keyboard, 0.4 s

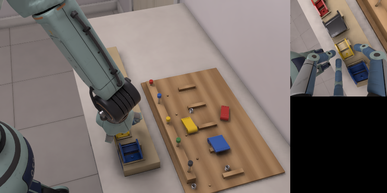R -85 722 571, -11 89 43, 69 38 -61, 42, tips 0 -17 146, 45 26 147, -15 9 147. Base. Camera 794, 0 73 69, 100 0 0

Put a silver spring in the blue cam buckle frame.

> r5 s1 x1
